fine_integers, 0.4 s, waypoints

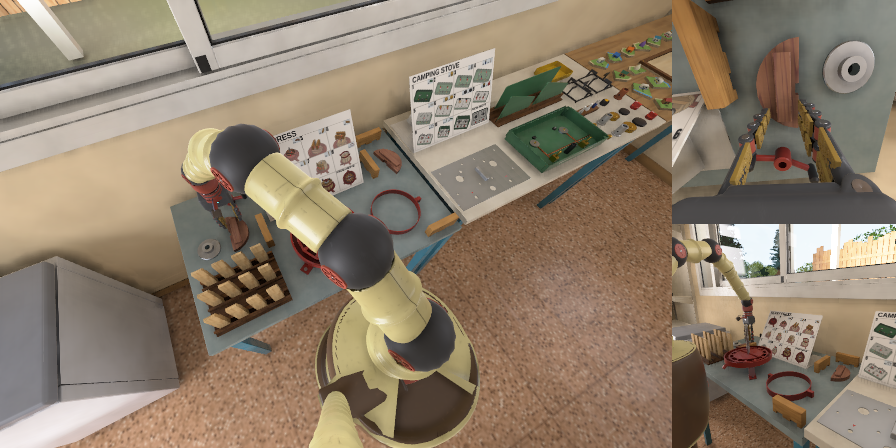R 643 344 814, -1 0 -100, -1 100 0, 46. Base. Camera 40 172 1702, 43 -18 -88, -38 -93 1
64334,34374,81370,155,-31354,22,4578,0,0,0

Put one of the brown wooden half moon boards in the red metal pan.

64298,34417,80156,155,-31456,-33,576,-1,0,0
